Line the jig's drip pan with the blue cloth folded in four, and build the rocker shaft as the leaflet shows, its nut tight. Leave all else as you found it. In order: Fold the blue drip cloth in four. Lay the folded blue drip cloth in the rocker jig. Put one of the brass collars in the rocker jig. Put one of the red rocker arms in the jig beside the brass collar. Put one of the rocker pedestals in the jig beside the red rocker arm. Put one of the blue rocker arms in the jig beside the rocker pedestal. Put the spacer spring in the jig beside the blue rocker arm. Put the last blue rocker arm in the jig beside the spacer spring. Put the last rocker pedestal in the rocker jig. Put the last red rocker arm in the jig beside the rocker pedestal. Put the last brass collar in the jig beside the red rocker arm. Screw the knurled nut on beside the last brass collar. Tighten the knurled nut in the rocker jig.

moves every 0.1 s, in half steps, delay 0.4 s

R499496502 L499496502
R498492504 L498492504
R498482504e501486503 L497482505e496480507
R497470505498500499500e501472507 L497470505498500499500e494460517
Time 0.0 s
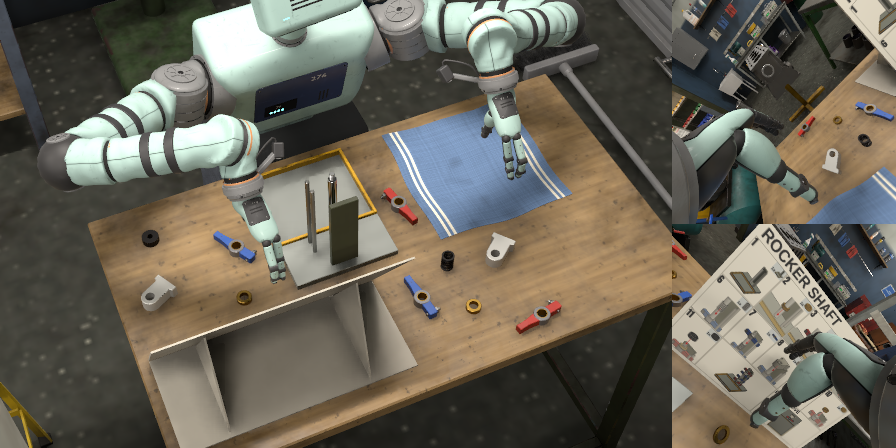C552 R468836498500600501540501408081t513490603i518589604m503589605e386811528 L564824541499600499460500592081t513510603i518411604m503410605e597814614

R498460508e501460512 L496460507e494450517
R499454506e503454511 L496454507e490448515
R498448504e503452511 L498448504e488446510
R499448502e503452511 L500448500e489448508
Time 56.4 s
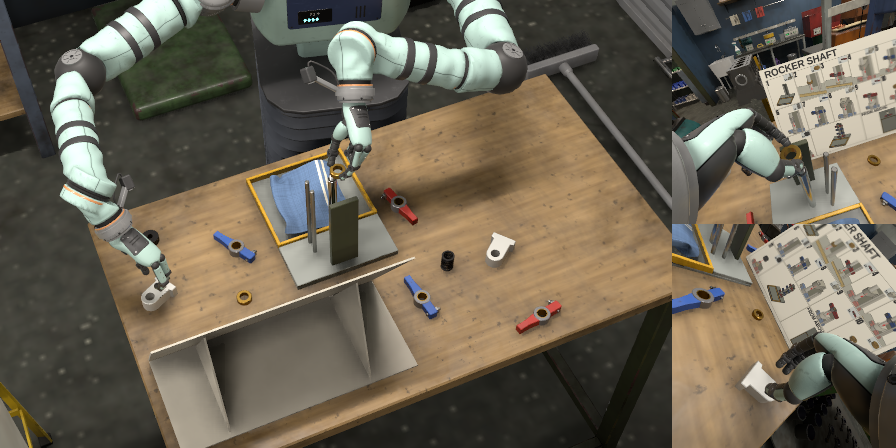C552 R415867509500600501579501439024t513521605i518558606m503558605e380825593 L496828537458587472445500583013t514480604i513445605m505462553e569817586

hold
hold
hold
L505496503
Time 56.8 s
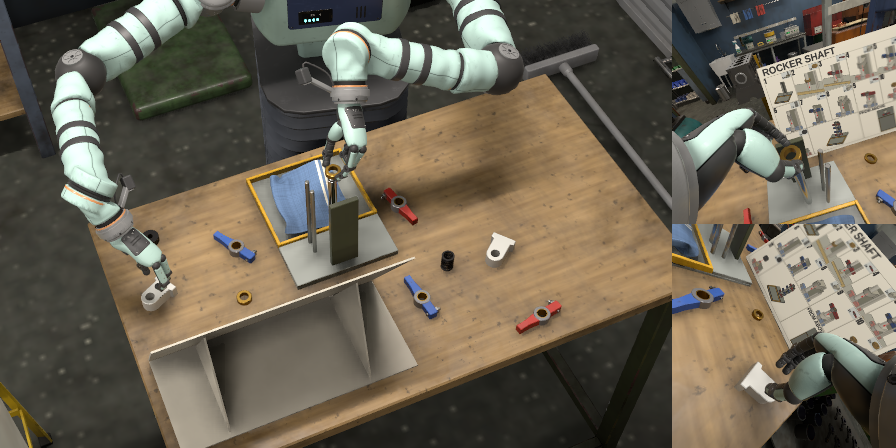C552 R416867509499600501579501439024t513521605i518558606m503558605e380825593 L495829537458587472444500583014t514480604i513445605m505463554e567817586

hold
L503496503
hold
hold
L499498506498500500500
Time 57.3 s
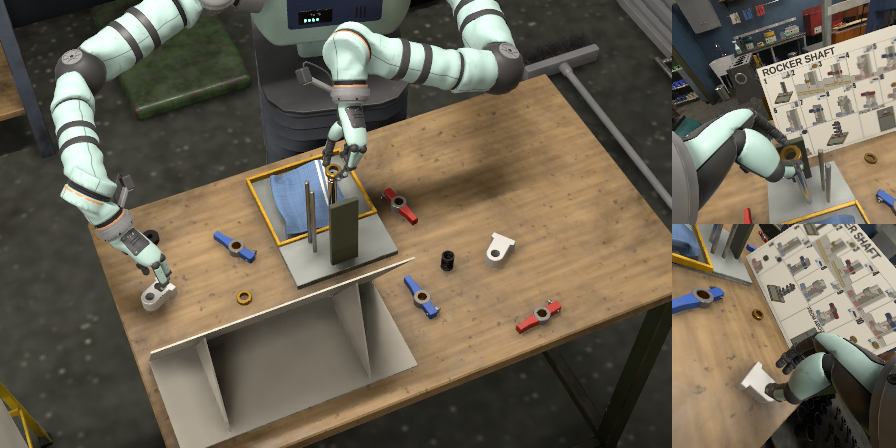C552 R415867509499600501579501439024t513521605i518558606m503558605e380825594 L495829537458587472444500583014t514480604i513445605m505463555e567817586

L496500509496500499500
L496506507
L499512504
L503518505
L503522505
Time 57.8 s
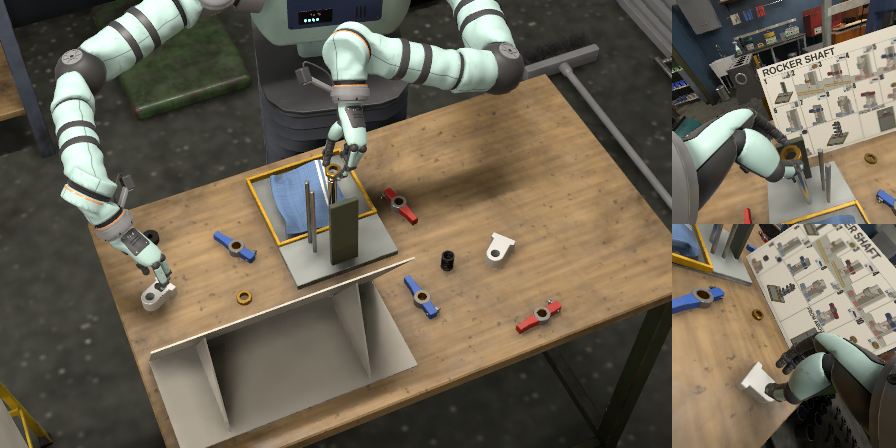C552 R415867509499600501579501439024t513521605i518558606m503558605e380825594 L494829537459587472444500583014t514480604i513445605m505463555e567817586

L503522505
L503526505
L504540501
L504554499
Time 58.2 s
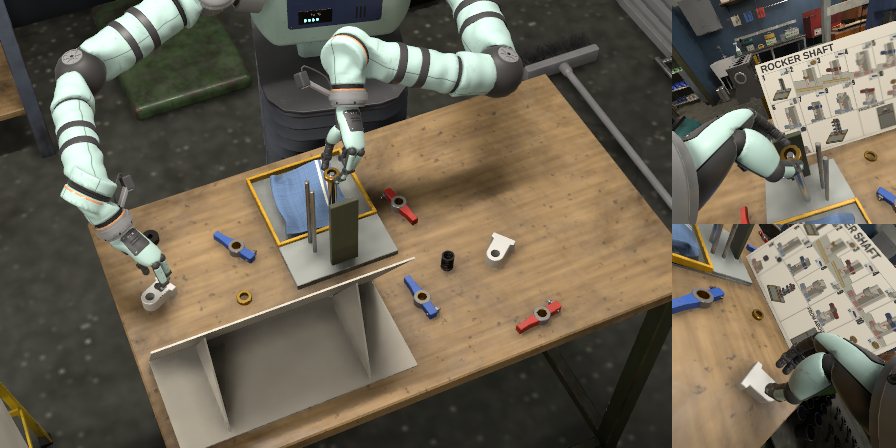C552 R415867509499600501579501439024t513521605i518558606m503558605e380825594 L494833538459586471444501583014t514480604i513445605m505463555e567819586

L504564501
L503568503
L503568503
L501568504t499494499m500500501
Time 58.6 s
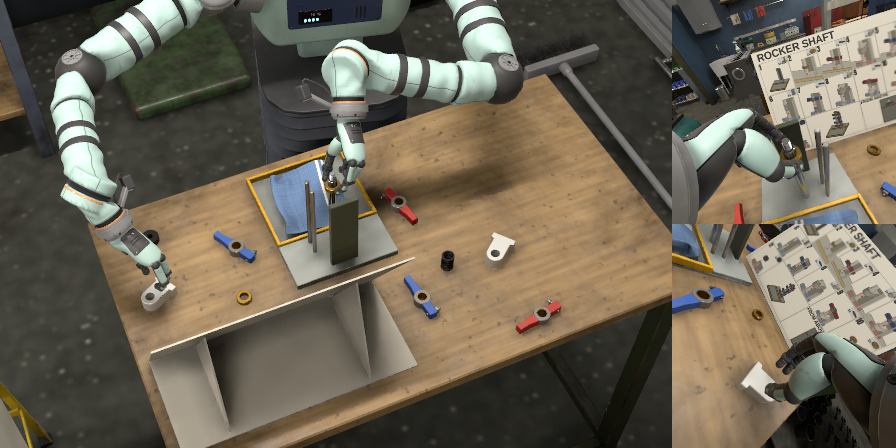C552 R415867509499600501579501439024t513521605i518558606m503558605e380825594 L494841538459586471444501583014t514481604i513445605m505463555e568824587

L503566505
L505566505
L505564503i501505499
L506558499t500493499i501506499
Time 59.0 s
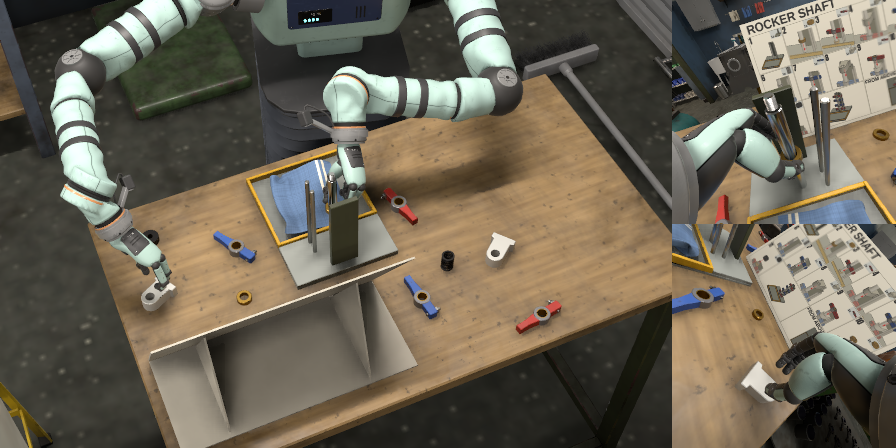C552 R415867509499600501579501439024t513521605i518558606m503558605e380825593 L494857537459586471444501583014t514481604i513446605m505463555e570834589

L504542501t500492499i501507498m500500499e503516507
L502524500t500490498i501507498m500500498
R502496502 L502508500t500489498i501508498
Lt500487498i501509498
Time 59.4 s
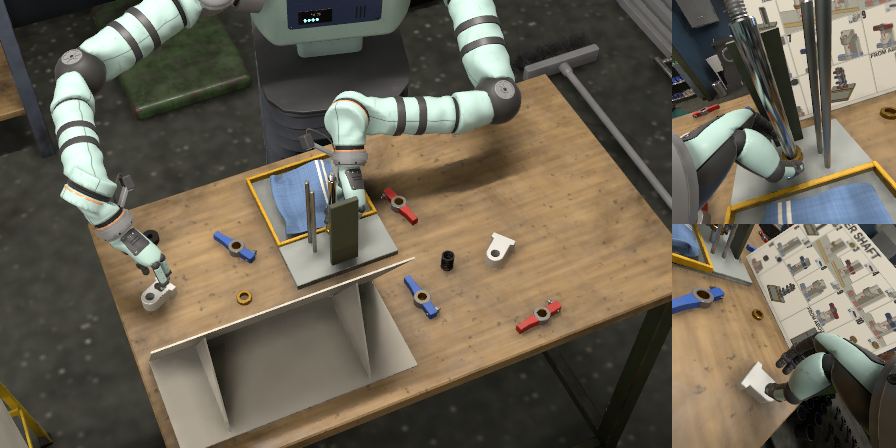C552 R415867509499600501579501439024t513521605i518558606m503558605e380825593 L495872538459586471444501583014t514481604i513446605m505463556e570843592

Lm500500499
hold
Lt500491498i501507498
Lt500497499i500502499
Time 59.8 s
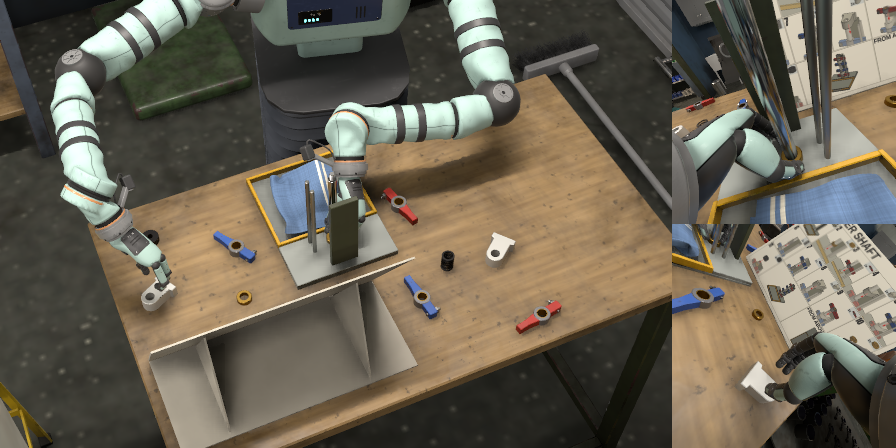C552 R415867509499600501579501439024t513521605i518558606m503558605e380825593 L495877537459586471444501583014t514481604i513447605m505463554e570846593

Lt500501500i500499500m500500501
L502498502t500501500i500498500
Lt500501500i500498500
Lt500502500i500497500
Lt500504500i500497500
hold
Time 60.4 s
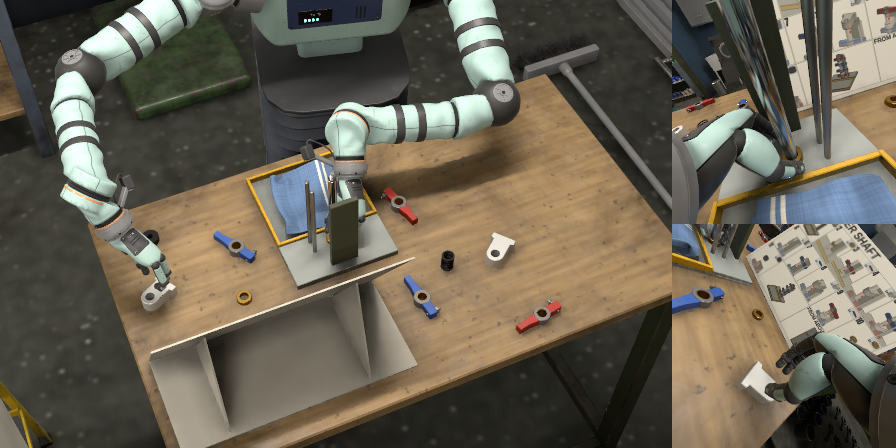C552 R415867509499600501579501439024t513521605i518558606m503558605e380825593 L495877537459586471444501583015t514482605i513446605m505463553e570846593

Lt499505500
Li500499500
L501494504t499505500
L507484508t499506500
